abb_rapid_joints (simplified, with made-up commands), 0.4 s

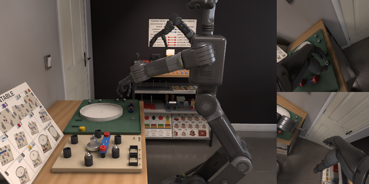R joints 73 86 -30 135 -88 96 -133, 306 -331 352, 0 0 -100, 100 0 0, 96, tips 15 -12 123, 21 106 124, 4 106 125, -13 107 122, -28 104 102. L joints 71 -4 -90 75 35 -95 102, 493 -91 55, 0 0 -100, -92 -39 0, 30, tips 15 -25 125, 24 -69 126, 7 -69 126, -10 -40 66, -21 -39 60. Torso joints 360. Base. Camera 40 1368 524, 23 -93 -28, -97 -24 1
T_ROB_R: MoveAbsJ [73.2,86.2,-29.7,135.0,-87.9,96.5,-133.0], v10, fine, tool0;
T_ROB_R: g_MoveTo 96.0;
T_ROB_R: Set_thumb [15.0,-12.0,123.1];
T_ROB_R: Set_index [21.1,105.6,124.2];
T_ROB_R: Set_middle [4.0,106.2,125.3];
T_ROB_R: Set_ring [-12.5,106.7,121.6];
T_ROB_R: Set_little [-28.2,104.4,102.2];
T_ROB_L: MoveAbsJ [71.0,-4.5,-89.6,74.8,34.8,-95.0,102.2], v10, fine, tool0;
T_ROB_L: g_MoveTo 29.5;
T_ROB_L: Set_thumb [14.9,-24.5,124.7];
T_ROB_L: Set_index [24.0,-69.1,125.7];
T_ROB_L: Set_middle [6.6,-69.0,125.6];
T_ROB_L: Set_ring [-10.1,-40.2,65.8];
T_ROB_L: Set_little [-21.2,-39.0,59.5];
Set_torso [360.0];
Set_base [0.0,0.0,0.0];

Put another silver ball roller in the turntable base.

T_ROB_R: MoveAbsJ [73.1,86.4,-29.7,134.9,-87.9,96.4,-133.1], v10, fine, tool0;
T_ROB_L: MoveAbsJ [70.7,-4.4,-89.8,74.7,34.5,-94.7,102.3], v10, fine, tool0;
T_ROB_L: g_MoveTo 29.1;
T_ROB_L: Set_thumb [15.0,-24.6,124.7];
T_ROB_L: Set_middle [6.6,-69.1,125.6];
T_ROB_L: Set_ring [-10.4,-40.7,65.5];
T_ROB_L: Set_little [-21.1,-38.9,59.2];
